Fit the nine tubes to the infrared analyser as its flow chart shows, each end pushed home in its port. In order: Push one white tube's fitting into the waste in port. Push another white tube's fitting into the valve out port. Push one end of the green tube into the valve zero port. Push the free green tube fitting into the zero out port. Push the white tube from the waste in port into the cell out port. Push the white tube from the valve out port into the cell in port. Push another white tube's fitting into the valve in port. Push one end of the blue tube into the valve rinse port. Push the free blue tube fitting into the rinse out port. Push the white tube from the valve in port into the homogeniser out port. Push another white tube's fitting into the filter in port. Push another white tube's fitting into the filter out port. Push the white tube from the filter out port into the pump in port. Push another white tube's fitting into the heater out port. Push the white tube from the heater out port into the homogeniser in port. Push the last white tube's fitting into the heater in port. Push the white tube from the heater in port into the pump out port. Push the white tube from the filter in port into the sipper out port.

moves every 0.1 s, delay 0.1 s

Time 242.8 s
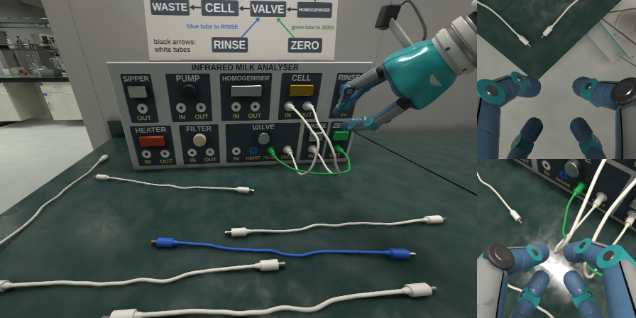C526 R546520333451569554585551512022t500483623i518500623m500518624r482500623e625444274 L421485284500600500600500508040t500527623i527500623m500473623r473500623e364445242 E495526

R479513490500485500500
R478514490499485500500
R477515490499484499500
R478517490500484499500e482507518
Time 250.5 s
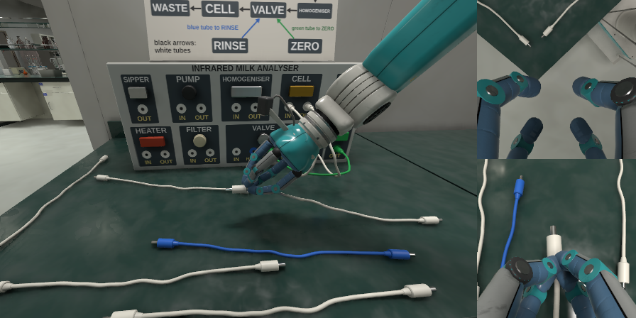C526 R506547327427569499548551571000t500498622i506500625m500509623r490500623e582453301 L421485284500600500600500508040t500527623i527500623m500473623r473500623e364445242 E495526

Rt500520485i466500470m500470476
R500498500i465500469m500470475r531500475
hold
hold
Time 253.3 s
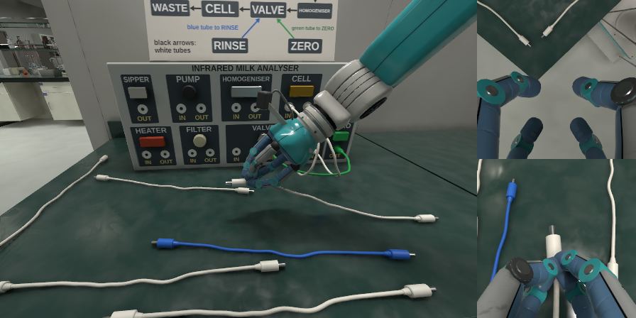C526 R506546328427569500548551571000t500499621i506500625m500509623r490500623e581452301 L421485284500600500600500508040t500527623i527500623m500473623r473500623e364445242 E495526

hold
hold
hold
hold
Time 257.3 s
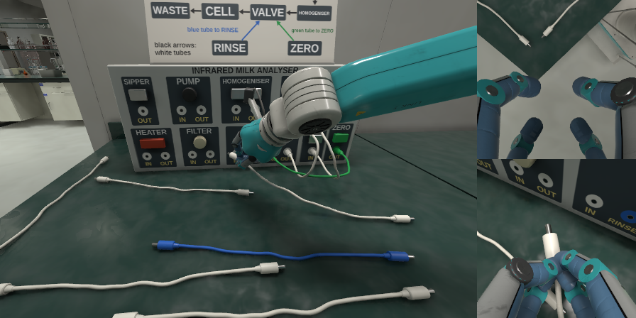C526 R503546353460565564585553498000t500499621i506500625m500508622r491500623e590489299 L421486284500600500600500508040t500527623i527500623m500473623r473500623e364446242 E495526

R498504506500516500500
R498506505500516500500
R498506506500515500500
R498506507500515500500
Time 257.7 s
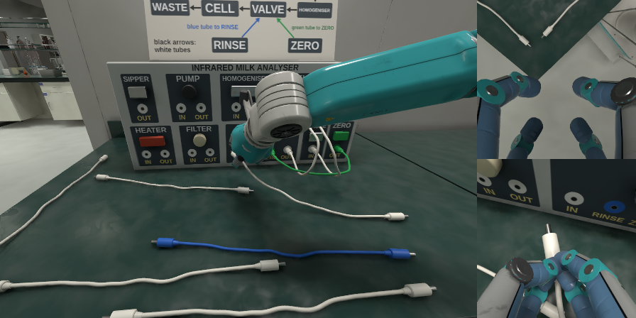C526 R502549356479566572581553475000t500499621i506500625m500508622r491500623e579494300 L421485284500600500600500508040t500527623i527500623m500473623r473500623e364445242 E495526

R497506509500516499500
R496506511500516499500e470500500
R497504512500512500500e474493502
R498502513501507500500
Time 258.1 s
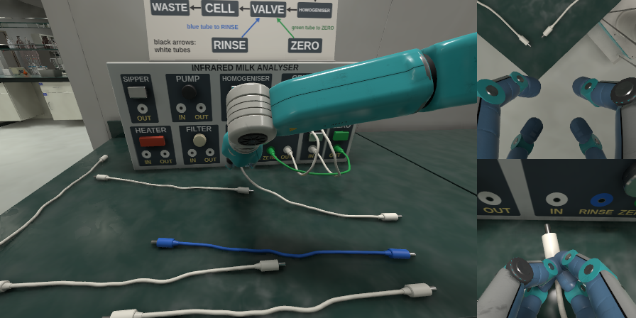C526 R501553361497566575573553457000t500499621i506500625m500508622r491500623e568495300 L421485284500600500600500508040t500527623i527500623m500473623r473500623e364445242 E495526

R499501512501504500500m500471476
R499500510
R499499505500500500500
R500498501
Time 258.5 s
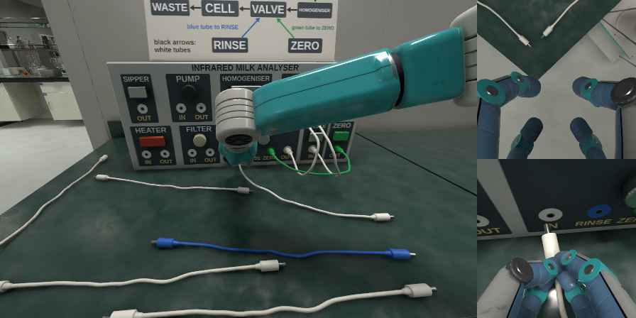C526 R501554366501565576571553453000t500499621i506500625m500508622r491500623e564496300 L421485284500600500600500508040t500527623i527500623m500473623r473500623e364445242 E495526

hold
hold
hold
hold
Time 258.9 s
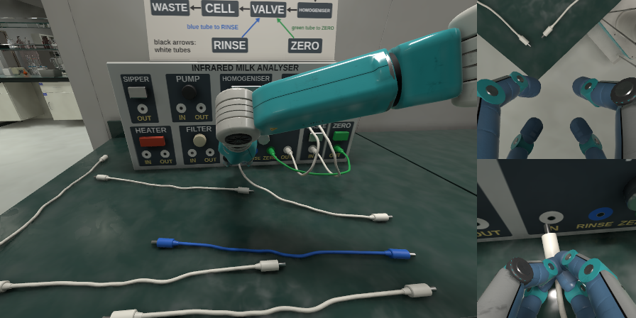C526 R501554366501566575571553454000t500499621i506500625m500508622r491500623e564495300 L421485284500600500600500508040t500527623i527500623m500473623r473500623e364445242 E495526

hold
R500498500500502500500e495496500
R499498501499504500500
R499497501499505500500e490494501
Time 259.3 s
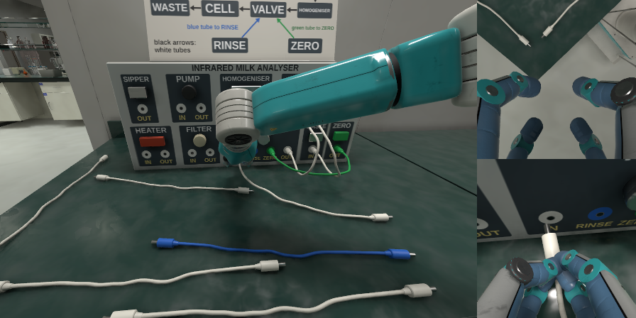C526 R501554366501566575570553453000t500499621i506500625m500508622r491500623e563495300 L421485284500600500600500508040t500527623i527500623m500473623r473500623e364445242 E495526

R499498500499505500500
R500498501499506500500
R500497501499505500500
R500497501500503500500
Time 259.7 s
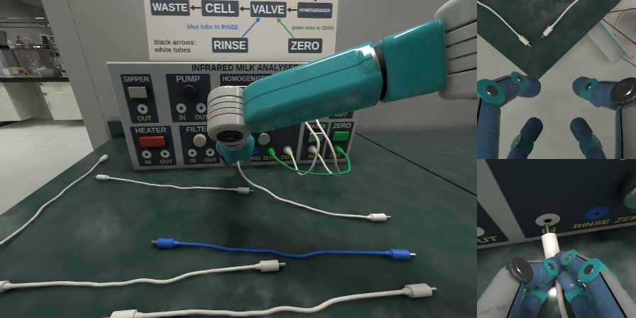C526 R501554367507567574566552446000t500499621i506500625m500508622r491500623e559494299 L421485284500600500600500508040t500527623i527500623m500473623r473500623e364445242 E495526

R500497502
hold
R500498501
R500498501
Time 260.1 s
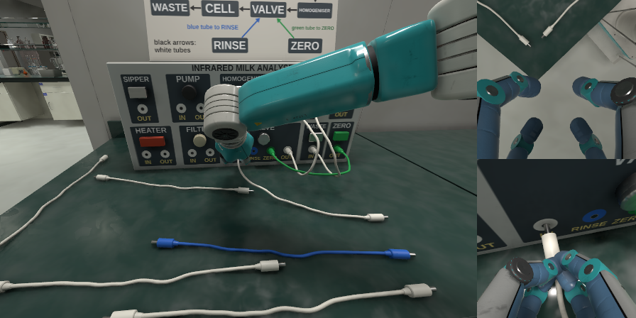C526 R501554368509567574565552444000t500499621i506500625m500508622r491500623e557494299 L421485284500600500600500508040t500527623i527500623m500473623r473500623e364445242 E495526

R500498501
R499498502
R499498503t500522482i462500464m500468471r533500471
R500498505t500524479i460500458m500465466r535500466
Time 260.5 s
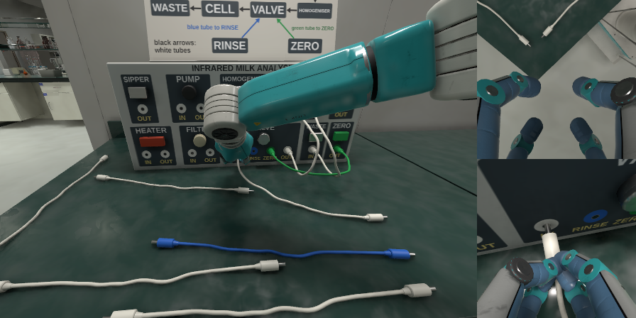C526 R500554368509567573565552444000t500499621i506500625m500508622r491500623e556494299 L421485284500600500600500508040t500527623i527500623m500473623r473500623e364445242 E495526

R500498506t500526476i458500453m500463461r538500461
R501498500
hold
L500499500
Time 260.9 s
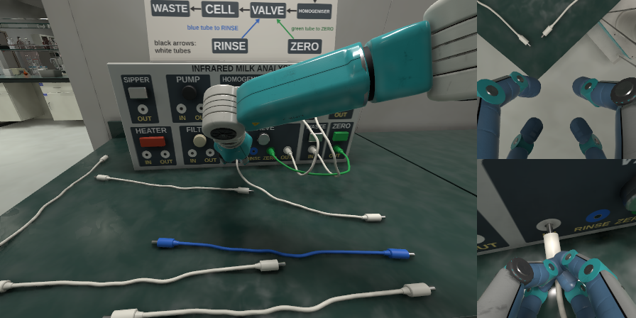C526 R500554368509567574565552444000t500499621i506500625m500508622r491500623e557494299 L421485284500600500600500508040t500527623i527500623m500473623r473500623e364445242 E495526

hold
hold
hold
R501498500
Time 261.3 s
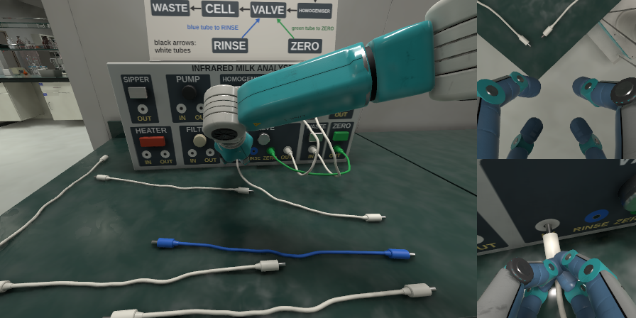C526 R500554368509567574565552444000t500499621i506500625m500508622r491500623e557494299 L421485284500600500600500508040t500527623i527500623m500473623r473500623e364445242 E495526

R501497499
R500498497t500522481i461500461m500466468r534500468
Rt500518486i466500470m500471476r529500476
R499499500
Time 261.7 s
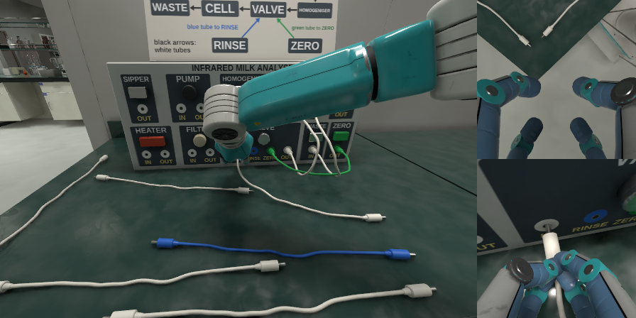C526 R500554368509567574565552445000t500499621i506500625m500508622r492500622e557494299 L421485284500600500600500508040t500527623i527500623m500473623r473500623e364445242 E495526

hold
R499498501
hold
R500497500
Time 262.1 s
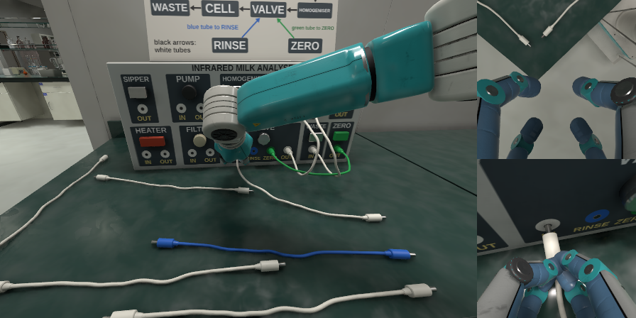C526 R500554369509567574565552444000t500499621i506500625m500508622r492500622e556494299 L421485284500600500600500508040t500527623i527500623m500473623r473500623e364445242 E495526

R500498501
R500498502
R500498502
R501498502
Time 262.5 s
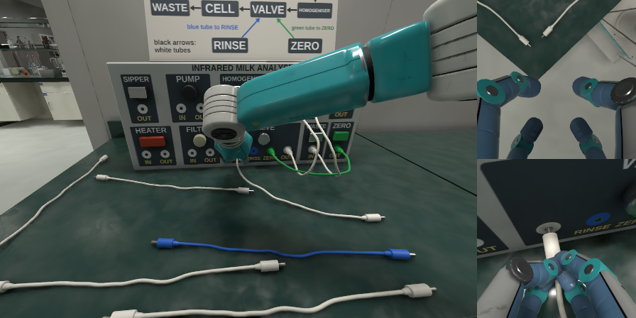C526 R500554369509567574565552445000t500499621i506500625m500508622r492500622e556494299 L421485284500600500600500508040t500527623i527500623m500473623r473500623e364445242 E495526

R501498502
R500498502
R500498503
R500498503
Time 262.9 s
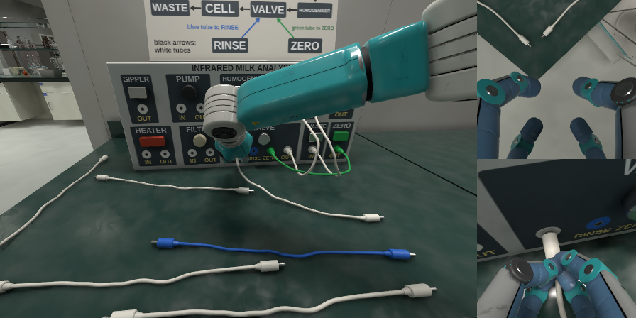C526 R500554371509567574565552444000t500499621i506500625m500508622r492500622e555494299 L421485284500600500600500508040t500527623i527500623m500473623r473500623e364445242 E495526

R500498502
R500498503t500521482i462500464m500468471r532500471
R500498505t500524479i460500458m500465466r535500466
Rt500526476i458500453m500463461r537500461
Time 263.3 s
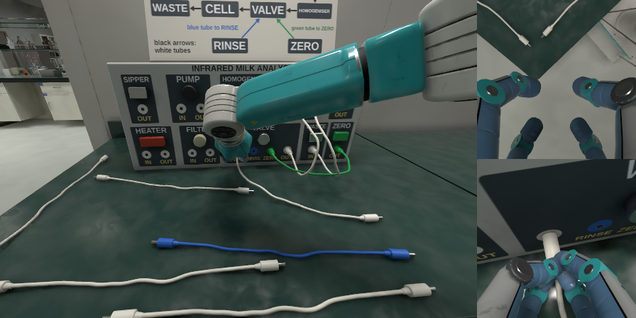C526 R500554371509567573565552444000t500499621i506500625m500508622r492500622e554494299 L421485284500600500600500508040t500527623i527500623m500473623r473500623e364445243 E495526

R500498500
hold
hold
hold
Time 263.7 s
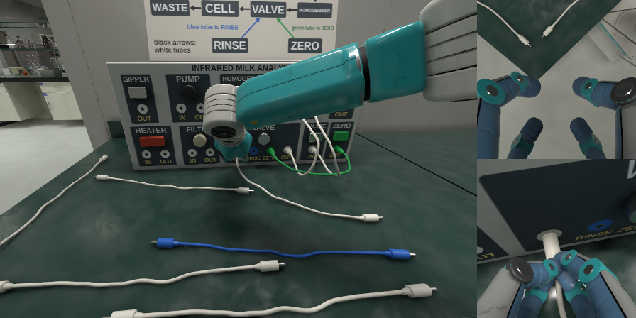C526 R500554371509567574565552444000t500499621i506500625m500508622r492500622e555494299 L421485284500600500600500508040t500527623i527500623m500473623r473500623e364445242 E495526

hold
hold
R500498499t500522480i461500459m500466466r535500466
R500498498t500508492i477500480m500480484r521500484
R500498496t500490500i502500495m500501497r499500497
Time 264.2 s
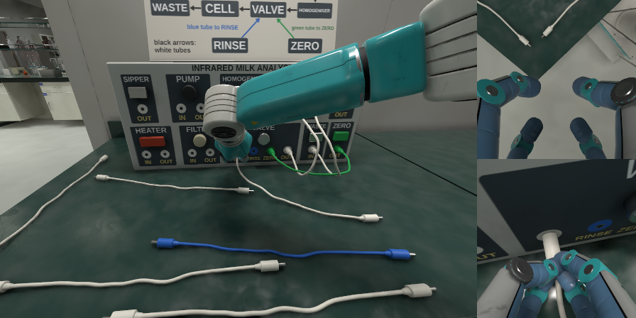C526 R500554371509567574565552445000t500499621i506500624m500508622r492500622e555494299 L421485284500600500600500508040t500527623i527500623m500473623r473500623e364445242 E495526

R500498494t500484503i512500499m500510501r491500501
R500495493m500511502r490500501
R500493494m500512503r490500502
R500491495r496500501
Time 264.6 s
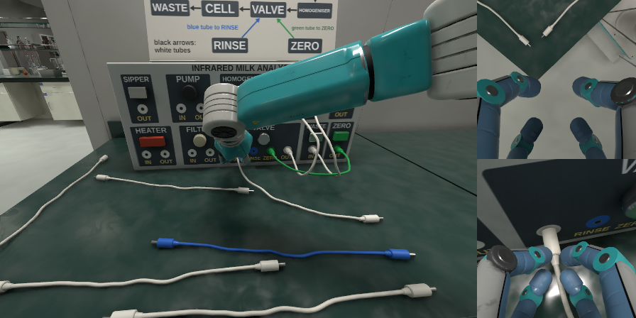C526 R500553369509567574565552445018t500484623i515500623m500515623r484500623e556494299 L421485284500600500600500508040t500527623i527500623m500473623r473500623e364445242 E495526

R500489494m500502500
R500488494m500499500r501500500
R501489495m500498500
R500492497m500498500
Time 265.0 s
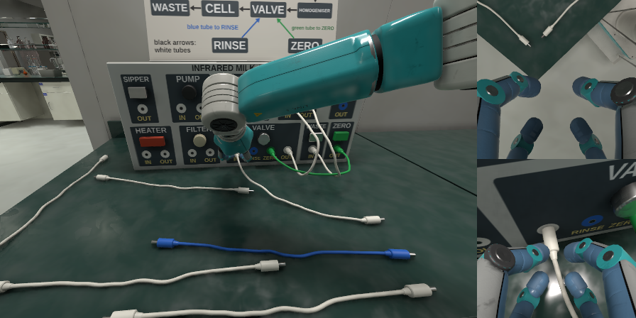C526 R500549367509567574565552445023t500483624i518500623m500519623r482500623e558492300 L421485284500600500600500508040t500527623i527500623m500473623r473500623e364445242 E495526

hold
R500498499
hold
hold
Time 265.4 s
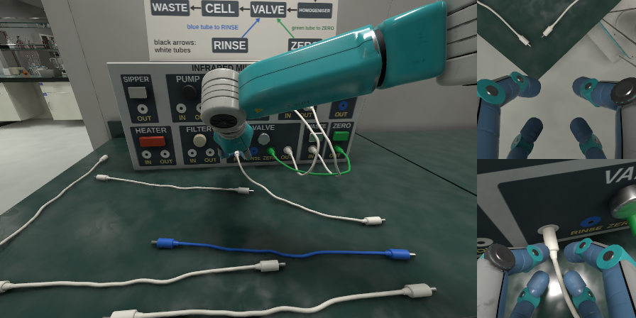C526 R500548367509567574565552444022t500483624i518500623m500518623r482500623e559491300 L421485284500600500600500508040t500527623i527500623m500473623r473500623e364445242 E495526

hold
hold
hold
hold
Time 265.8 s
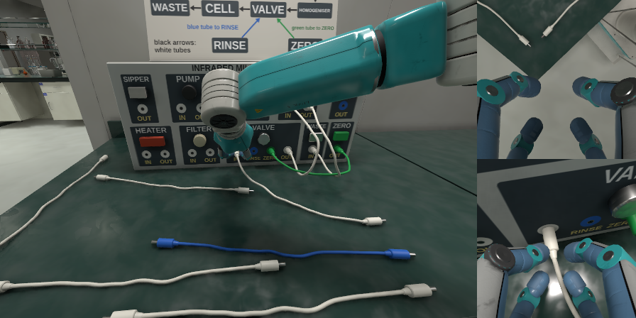C526 R500548367509567574565552444022t500483624i518500623m500518623r482500623e559491300 L421485284500600500600500508040t500527623i527500623m500473623r473500623e364445242 E495526

hold
hold
hold
hold
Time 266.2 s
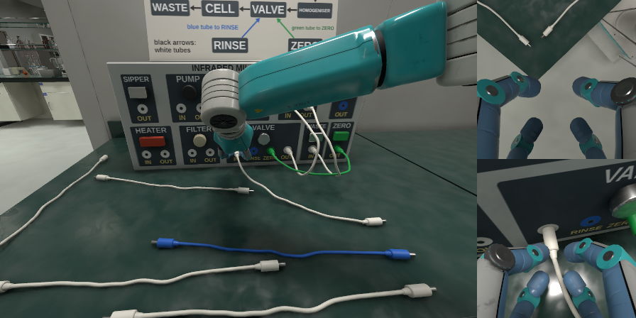C526 R500548367509567574565552444022t500483624i518500623m500518623r482500623e559491300 L421485284500600500600500508040t500527623i527500623m500473623r473500623e364445242 E495526

hold
hold
hold
hold
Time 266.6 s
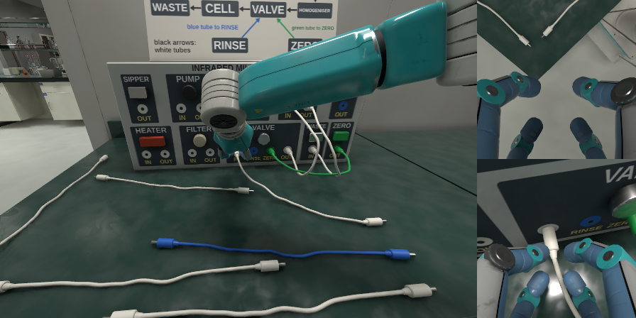C526 R500548367509567574565552444022t500483624i518500623m500518623r482500623e559491300 L421485284500600500600500508040t500527623i527500623m500473623r473500623e364445242 E495526

hold
hold
hold
hold
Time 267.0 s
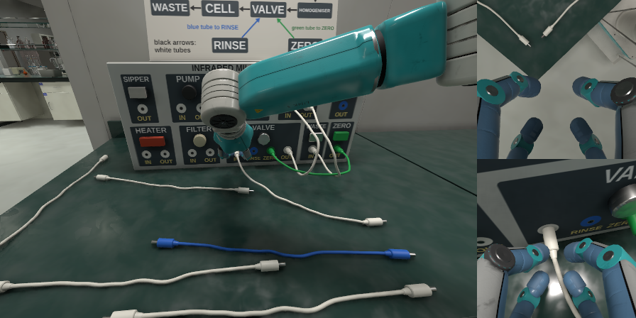C526 R500548367509567574565552444022t500483624i518500623m500518623r482500623e559491300 L421485284500600500600500508040t500527623i527500623m500473623r473500623e364445242 E495526

R506494492500502500500
R513490483500504500500
R521485476500507500500
R526483471499509500500
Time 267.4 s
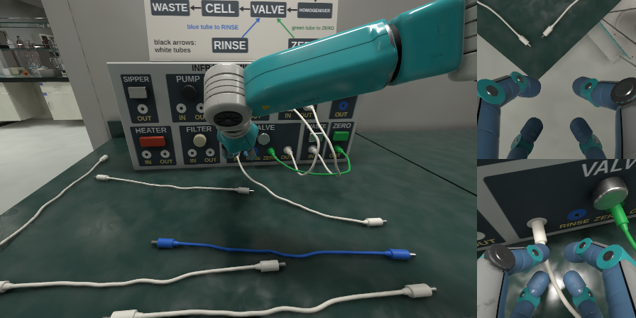C526 R504546362512567573563552442022t500483624i518500623m500518623r482500623e562490301 L421485284500600500600500508040t500527623i527500623m500473623r473500623e364445242 E495526

R527483469499510500500
R526486470499510500500
R525490472499511501500e515488502
R524494473499513501500e508481503
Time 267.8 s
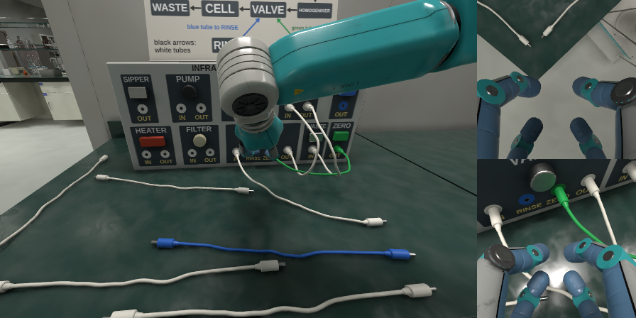C526 R516540349522568570553552433022t500483624i518500623m500518623r482500623e573487302 L421485284500600500600500508040t500527623i527500623m500473623r473500623e364445242 E495526

R522496475499515500500e501480503
R520498477499516500500e497482502
R519500478500516500500e495483502
R518501478500516500500e494485501 L500499499
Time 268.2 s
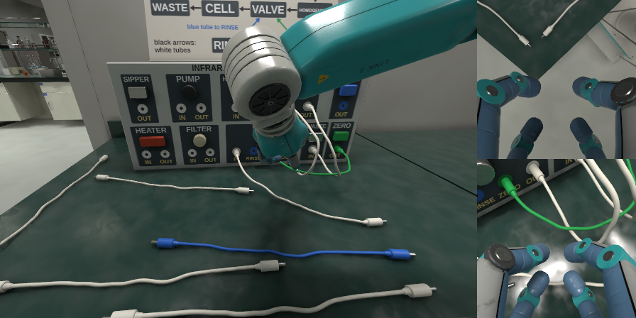C526 R527539337538569562534552422022t500483624i518500623m500518623r482500623e574477303 L421485284500600500600500508040t500527623i527500623m500473623r473500623e364445242 E495526

R517501478499516500500e495489501
R516501479499516500500e496491501
R517503479499516500500e497494500
R517502481499516500500e498493500
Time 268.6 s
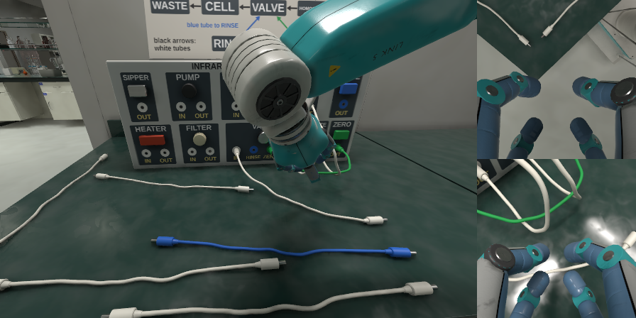C526 R535541328551569550514551415022t500483624i518500623m500518623r482500623e572473303 L421485284500600500600500508040t500527623i527500623m500473623r473500623e364445242 E495526

R516503480499516500500e497494500
R515504480499516500500e498495500
R514503481500516501500e498494500
R515505481500516501500e499494500
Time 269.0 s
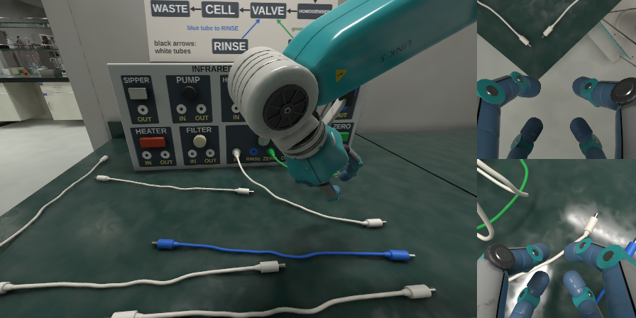C526 R541544320561570538496550414022t500483624i518500623m500518623r482500623e572471303 L421486284500600500600500508040t500527623i527500623m500473623r473500623e364446242 E495526

R516504483499516500500e500494500
R516504485499516500500e502494500
R517506485500516500500e503494500
R518506486500516500500e503494500
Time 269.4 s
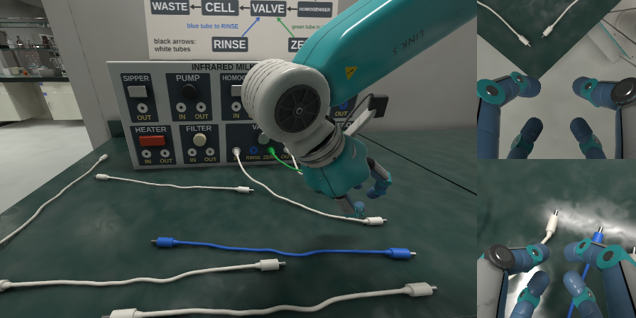C526 R548545312567571522475550417022t500483624i518500623m500518623r482500623e572468304 L421485284500600500600500508040t500527623i527500623m500473623r473500623e364445242 E495526

R518509486500516500500e505497500 Le500497500
R518512487500516500500
R517515489500514500500
R515515491499512501500
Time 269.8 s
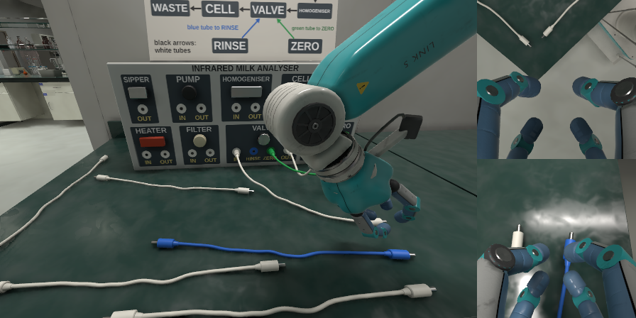C526 R557552306571570503454550427022t500483624i518500623m500518623r482500623e576470303 L421485284500600500600500508040t500527623i527500623m500473623r473500623e364445242 E495526

R511510494500509501500
R508506496500506500500
R505502497500503500500
R502499499500501500500
